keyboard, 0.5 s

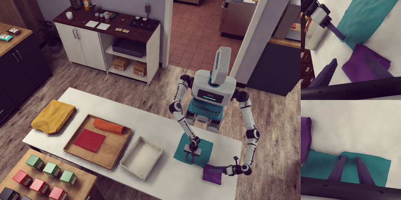R 322 1706 737, -8 98 -19, -93 0 37, 36. L 500 1651 639, -72 64 26, 68 58 45, 90. Base. Camera 1721, 0 77 64, 100 1 0

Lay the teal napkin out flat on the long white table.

R> d5 s1 x10
